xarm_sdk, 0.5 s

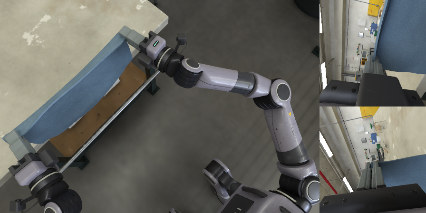R 726 -205 1002, 99 10 -3, -3 0 -100, 6. L 723 182 1008, 99 -11 -3, -3 0 -100, 3. Camera 428 -18 1521, 16 -18 -97, -74 -67 0
right.set_servo_cartesian([726.5, -205.5, 1001.8, -91.7, 0.4, -84.1])
right.set_gripper_position(52)
left.set_servo_cartesian([722.6, 181.9, 1008.1, -91.4, -0.2, -96.1])
left.set_gripper_position(29)

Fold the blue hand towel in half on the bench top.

right.set_servo_cartesian([799.0, -205.5, 985.2, -90.1, 0.4, -84.2])
right.set_gripper_position(0)
left.set_servo_cartesian([795.9, 181.9, 993.6, -89.6, 0.1, -96.1])
left.set_gripper_position(0)
